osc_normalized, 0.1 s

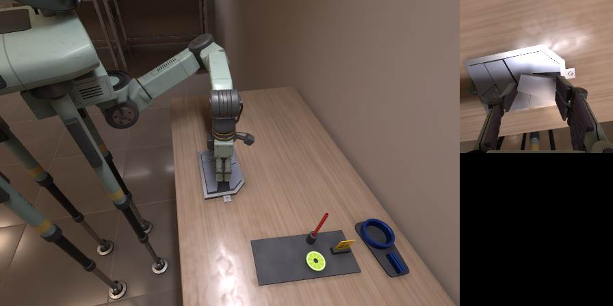R 435 -358 70, 0 1 -100, -53 -85 -1, 63. Base. Camera 181 -772 650, 38 57 -72, 84 -54 2

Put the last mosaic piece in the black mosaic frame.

[-0.023, -0.024, -0.025, -0.005, -0.004, 0.089, 0.01, 0.000, 0.000, 0.000]
